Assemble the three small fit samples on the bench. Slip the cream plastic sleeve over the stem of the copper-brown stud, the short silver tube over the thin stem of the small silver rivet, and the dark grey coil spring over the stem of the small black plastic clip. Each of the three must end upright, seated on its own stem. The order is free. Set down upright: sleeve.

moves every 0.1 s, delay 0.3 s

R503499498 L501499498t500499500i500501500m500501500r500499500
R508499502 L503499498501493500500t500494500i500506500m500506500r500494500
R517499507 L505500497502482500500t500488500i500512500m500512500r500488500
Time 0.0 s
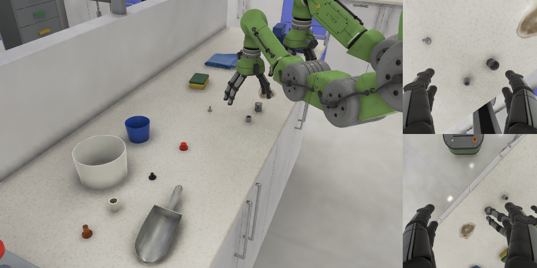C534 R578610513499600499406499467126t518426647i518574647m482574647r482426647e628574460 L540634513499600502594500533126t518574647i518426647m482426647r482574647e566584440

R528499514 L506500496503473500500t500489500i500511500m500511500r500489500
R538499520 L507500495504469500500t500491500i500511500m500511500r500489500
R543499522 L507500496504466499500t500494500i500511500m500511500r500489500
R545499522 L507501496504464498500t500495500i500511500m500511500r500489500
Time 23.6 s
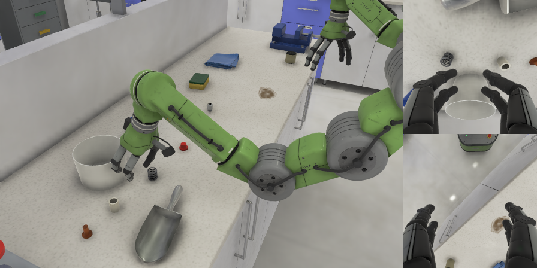C534 R614609534499600499406499467126t518426647i518574647m482574647r482426647e649568467 L456634413473595517447501415047t518531647i518469647m482469647r482531647e538611384

L494501487
hold
L502498499500500501500
hold
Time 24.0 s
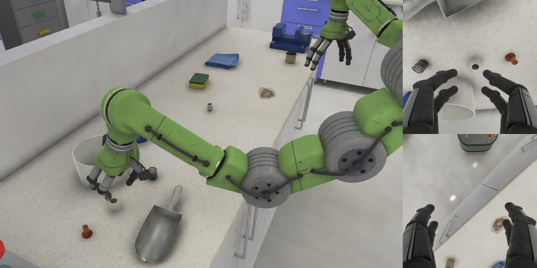C534 R614609534499600499406499467126t518426647i518574647m482574647r482426647e649568468 L447635399476595521435501424047t518531647i518469647m482469647r482531647e532608376

L501500500
L499507500
L498514500
L497519501
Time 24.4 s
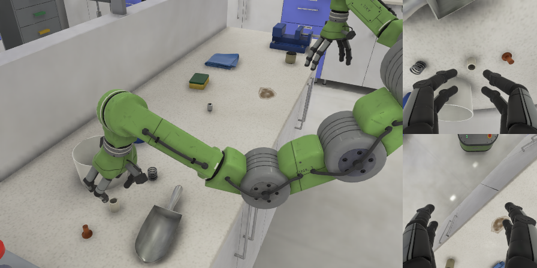C534 R614609534499600499406499467126t518426647i518574647m482574647r482426647e649568468 L447634397476595521435500424047t518531647i518469647m482469647r482531647e532608376

L496519503
L497515503
L499510502
L500505501
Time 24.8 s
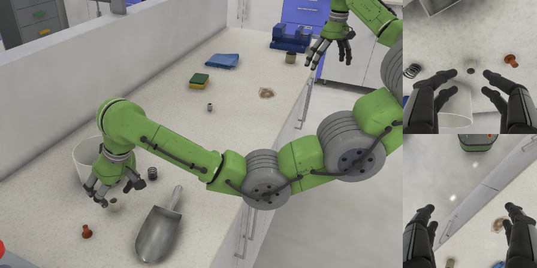C534 R614609534499600499406499467126t518426647i518574647m482574647r482426647e649568467 L446640398476595521435500424047t518531647i518469647m482469647r482531647e532609376

hold
hold
hold
Lt500494500i500506500m500506500r500494500
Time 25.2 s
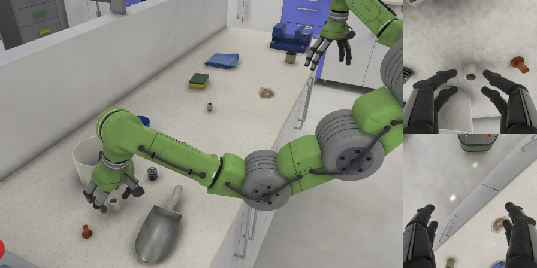C534 R614609534499600499406499467126t518426647i518574647m482574647r482426647e649568468 L444646399476595521435500424047t518531647i518469647m482469647r482531647e533610376

Lt500489500i500511500m500511500r500489500
Lt500488500i500512500m500512500r500488500
Lt500488500i500513500m500512500r500488500
Lt500498499i500503499m500503499r500497499
Lt500495498i500507497m500507497r500493497
